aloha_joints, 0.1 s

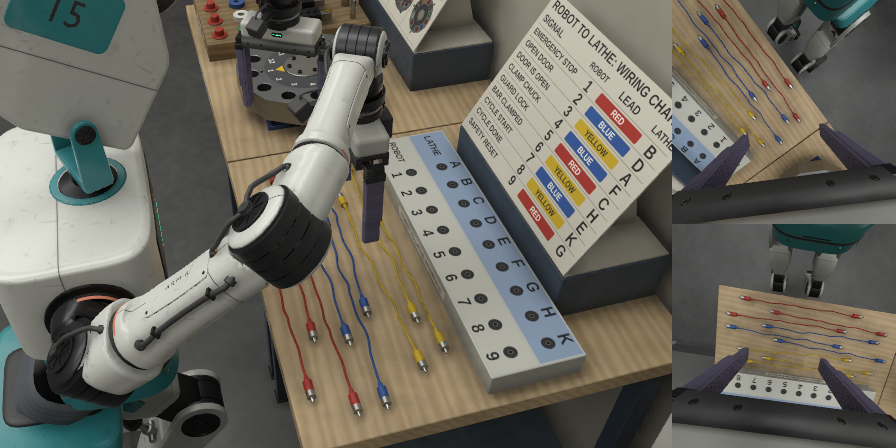R joints 134 14 -106 77 -48 96 -120, 438 -48 233, 0 0 -100, 0 100 0, 128. L joints 129 53 -99 101 -62 108 -70, 402 270 207, 0 0 -100, -86 51 0, 128. Torso joints 254. Base. Camera 184 -823 973, 20 69 -69, 96 -28 0
[2.257, 0.923, -1.720, 1.756, -1.082, 1.885, -1.224, 1.00, 2.330, 0.243, -1.844, 1.349, -0.845, 1.681, -2.098, 1.00, 0.254, 0.000, 0.000, 0.000]

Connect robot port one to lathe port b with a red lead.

[2.266, 0.916, -1.719, 1.742, -1.075, 1.895, -1.227, 1.00, 2.334, 0.239, -1.839, 1.333, -0.842, 1.696, -2.103, 1.00, 0.229, 0.000, 0.000, 0.000]
